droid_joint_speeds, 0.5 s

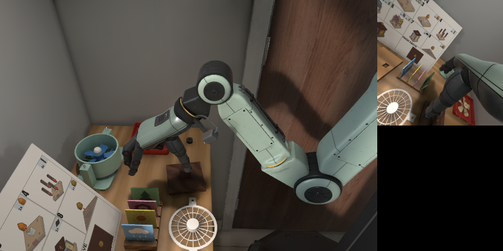R joints 10 10 129 8 -102 -8, 558 -38 903, 0 1 -100, 100 3 0, 115, tips 19 -13 147, 30 123 150, 8 126 150, -13 48 80. Torso joints 581. Base. Camera 468 411 1426, 3 -76 -65, -100 -4 0

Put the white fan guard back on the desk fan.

[-0.06, -0.10, 0.09, -0.04, 0.01, 0.04, 0.27, 0.000, 0.039, 0.002, -0.001, -0.029, 0.000, -0.001, -0.032, 0.001, 0.000, 0.000, 0.000, 0.000, 0.000, 0.000, 0.000]
